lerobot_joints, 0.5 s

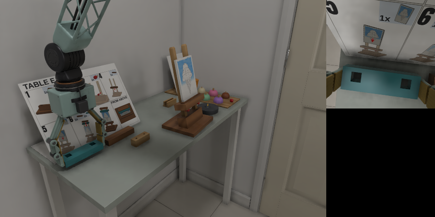R joints -10 58 82 0 39 12, 927 163 29, 0 0 -100, -2 -100 0, 149. Torso joints 173. Camera 254 526 486, 59 -71 -39, -78 -63 -2
{"j1.pos": -10.3, "j2.pos": 58.5, "j3.pos": 82.2, "j4.pos": -0.1, "j5.pos": 39.1, "j6.pos": 11.6, "grip.pos": 84, "t1.pos": 173.0}

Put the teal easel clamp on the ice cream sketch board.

{"j1.pos": -9.6, "j2.pos": 53.8, "j3.pos": 83.0, "j4.pos": 0.2, "j5.pos": 43.5, "j6.pos": 10.6, "grip.pos": 79, "t1.pos": 173.1}
